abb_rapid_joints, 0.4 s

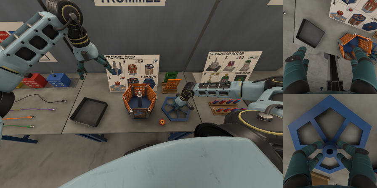R joints 56 82 -99 109 68 -52 -67, 333 -391 38, 0 0 -100, -21 98 0, 36, tips 19 -26 131, 19 26 131, -19 26 131, -19 -26 131. L joints 91 19 -73 78 -93 108 -31, 515 67 377, 0 0 -100, 0 -100 0, 112, tips 19 66 131, 19 -66 131, -19 -66 131, -19 66 131. Torso joints 826. Base. Camera 121 -25 693, 52 -18 -83, -33 -94 0
T_ROB_R: MoveAbsJ [56.3,81.9,-99.0,109.1,68.0,-52.1,-67.0], vmax, fine, tool0;
T_ROB_R: g_MoveTo 36.2;
T_ROB_R: Set_thumb [18.9,-26.2,131.0];
T_ROB_R: Set_index [18.6,26.3,130.8];
T_ROB_R: Set_middle [-18.6,26.3,131.0];
T_ROB_R: Set_ring [-18.6,-26.5,130.9];
T_ROB_L: MoveAbsJ [91.2,19.3,-72.6,78.3,-92.6,107.7,-31.3], vmax, fine, tool0;
T_ROB_L: g_MoveTo 111.7;
T_ROB_L: Set_thumb [18.6,66.1,131.0];
T_ROB_L: Set_index [18.6,-66.1,131.0];
T_ROB_L: Set_middle [-18.6,-66.1,131.0];
T_ROB_L: Set_ring [-18.6,66.2,131.0];
Set_torso [825.7];
Set_base [0.0,0.0,0.0];

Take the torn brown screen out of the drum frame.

T_ROB_R: MoveAbsJ [58.3,85.9,-96.7,113.7,70.0,-56.2,-68.1], vmax, fine, tool0;
T_ROB_R: g_MoveTo 35.5;
T_ROB_R: Set_thumb [19.0,-25.9,131.0];
T_ROB_R: Set_index [18.6,25.9,130.8];
T_ROB_R: Set_middle [-18.6,25.9,131.1];
T_ROB_R: Set_ring [-18.6,-25.9,130.9];
Set_base [0.1,0.0,0.0];
